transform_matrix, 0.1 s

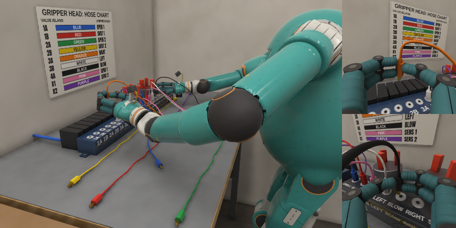R 623 -179 90, 90 43 -4, 43 -90 6, 7, tips 0 -13 129, 12 12 130, -12 11 130. L 584 281 180, 91 -32 26, -33 -94 -2, 7, tips 0 14 130, 12 -10 131, -12 -11 131. Base. Camera 97 968 391, 34 -88 -32, -93 -36 -1
right matrix: 0.012 0.429 0.903 0.623 0.071 -0.901 0.427 -0.179 0.997 0.059 -0.041 0.090; gripper: 0.007; thumb: 0.000 -0.013 0.129; index: 0.012 0.012 0.130; middle: -0.012 0.011 0.130
left matrix: -0.249 -0.330 0.911 0.584 0.071 -0.944 -0.322 0.281 0.966 -0.016 0.258 0.180; gripper: 0.007; thumb: 0.000 0.014 0.130; index: 0.012 -0.010 0.131; middle: -0.012 -0.011 0.131
base: 0.000 0.000 0.000

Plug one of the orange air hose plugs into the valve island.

right gripper: 0.000; thumb: 0.000 0.002 0.119; index: 0.012 -0.001 0.123; middle: -0.012 -0.002 0.122
left matrix: -0.132 -0.356 0.925 0.586 0.038 -0.934 -0.354 0.252 0.991 -0.012 0.137 0.152; gripper: 0.000; thumb: 0.000 -0.003 0.118; index: 0.012 0.003 0.123; middle: -0.012 0.004 0.122
